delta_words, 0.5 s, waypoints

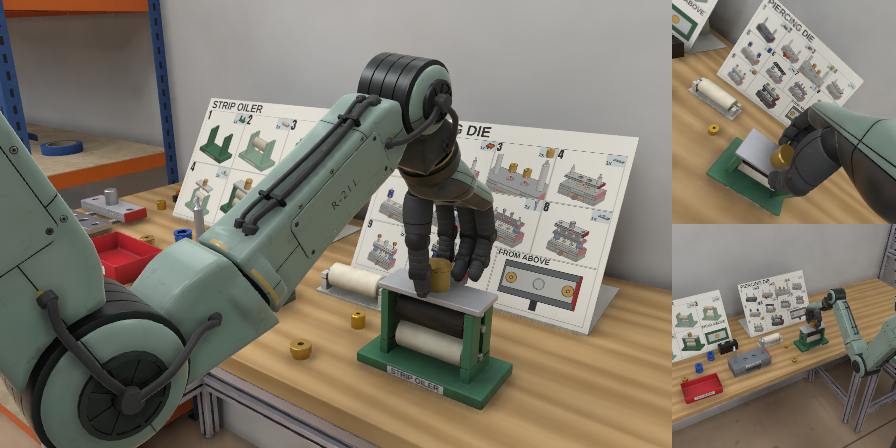R 121 292 649, 0 100 0, 60 0 80, 45, tips 19 24 149, 27 88 150, 5 88 150, -16 89 145. Base. Camera 428, 0 33 94, 100 1 0

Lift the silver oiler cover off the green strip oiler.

R right 0 close 22t500513500i500488500m500488500r500487500
